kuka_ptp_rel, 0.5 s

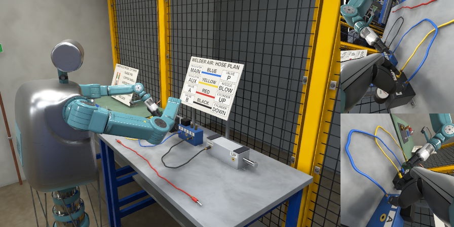R joints 73 15 -62 68 72 -56 -58, 634 -17 936, 45 0 -89, 0 100 0, 16, tips 15 25 124, 16 69 125, 6 43 74. L joints 77 35 -69 70 95 -56 -73, 634 167 935, 40 1 -91, -1 100 1, 16, tips 15 -25 125, 16 -69 125, 6 -44 74. Torso joints 301. Base. Camera -193 -1190 1534, 53 78 -34, 82 -57 -2

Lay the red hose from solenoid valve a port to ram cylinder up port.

R: PTP_REL {A1 -0.90, A2 4.15, A3 -0.41, A4 11.19, A5 -6.39, A6 1.43, A7 6.86}
R: GRIP(16.5)
L: PTP_REL {A1 -1.38, A2 6.69, A3 0.21, A4 13.76, A5 -6.70, A6 6.68, A7 5.88}
L: GRIP(17.2)
